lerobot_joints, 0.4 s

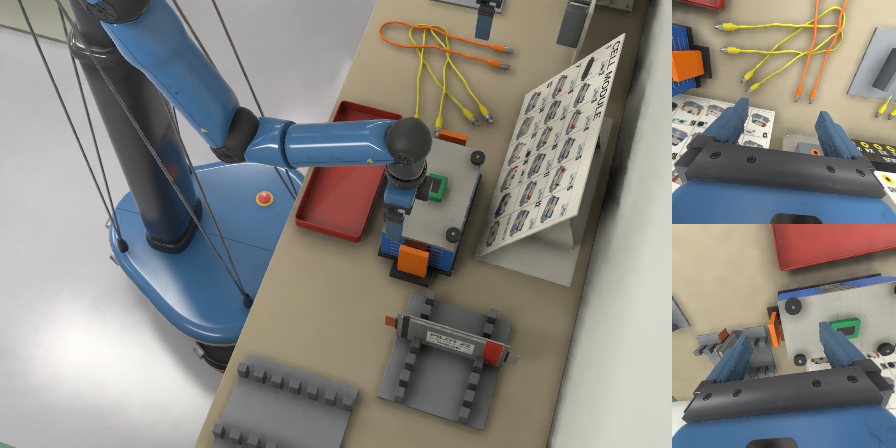R joints -2 18 96 0 -114 2, 534 -194 186, 0 0 -100, 0 100 0, 94. L joints 7 27 88 0 -115 -7, 579 278 215, 0 0 -100, 0 100 0, 94. Torso joints 802. Base. Camera 703 -1036 1677, -16 46 -87, 95 31 -2
{"right_j1.pos": -2.3, "right_j2.pos": 18.1, "right_j3.pos": 96.3, "right_j4.pos": 0.0, "right_j5.pos": -114.5, "right_j6.pos": 2.3, "right_grip.pos": 100, "left_j1.pos": 6.7, "left_j2.pos": 26.9, "left_j3.pos": 88.3, "left_j4.pos": 0.0, "left_j5.pos": -115.2, "left_j6.pos": -6.7, "left_grip.pos": 100, "t1.pos": 802.0, "forward.pos": 0.0, "left.pos": 0.0, "turn_left.pos": 0.0}

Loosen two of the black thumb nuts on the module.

{"right_j1.pos": -2.7, "right_j2.pos": 18.3, "right_j3.pos": 96.1, "right_j4.pos": -0.2, "right_j5.pos": -114.4, "right_j6.pos": 2.6, "right_grip.pos": 100, "left_j1.pos": 7.0, "left_j2.pos": 27.1, "left_j3.pos": 87.7, "left_j4.pos": 0.2, "left_j5.pos": -114.8, "left_j6.pos": -7.0, "left_grip.pos": 100, "t1.pos": 802.0, "forward.pos": 0.4, "left.pos": -0.2, "turn_left.pos": -0.1}
